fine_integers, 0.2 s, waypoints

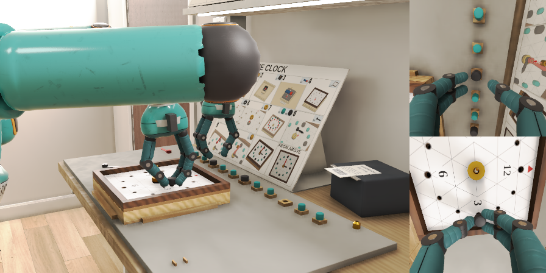R 436 -83 73, 8 0 -100, 100 -1 8, 9, tips 0 -13 145, 12 14 147, -12 13 146. L 646 110 54, -7 0 -100, 100 -1 -7, 30, tips 0 24 146, 12 -23 146, -12 -23 146. Base. Camera 121 -825 337, 46 86 -22, 88 -47 -1
43582,-8267,7273,21926,21719,845,921,0,-1279,14481,1151,1385,14653,-1151,1320,14585,64595,11032,5449,-21943,-21741,828,3049,0,2438,14565,1152,-2310,14622,-1151,-2332,14648,0,0,0

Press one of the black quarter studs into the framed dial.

43398,-8170,6873,21987,21777,807,0,0,-779,14280,1152,791,14442,-1152,977,14467,64620,11007,5465,-21945,-21741,825,3071,0,2416,14558,1151,-2348,14631,-1152,-2326,14607,-2,9,0
